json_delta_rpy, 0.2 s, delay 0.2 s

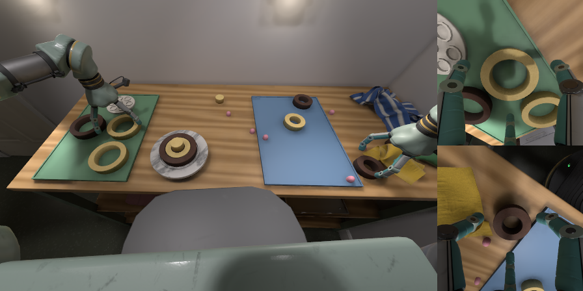R 334 -542 60, 0 0 -100, 8 100 0, 100, tips 0 -58 146, 50 29 147, -50 29 146. L 563 359 68, 0 0 -100, -25 -97 0, 142, tips 0 82 146, 71 -41 147, -71 -40 147. Base. Camera 98 -5 510, 58 -3 -81, -5 -100 0

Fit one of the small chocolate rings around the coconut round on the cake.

{"right": {"position": {"x": 0.0, "y": 1.4, "z": -13.4}, "grip": 0.75, "thumb": {"thumb_x": 0.0, "thumb_y": -2.7, "thumb_z": 0.0}, "index": {"index_x": 2.7, "index_y": 1.9, "index_z": 0.1}, "middle": {"middle_x": -2.8, "middle_y": 1.8, "middle_z": 0.1}}, "left": {"position": {"x": -0.8, "y": 1.4, "z": -11.9}}}
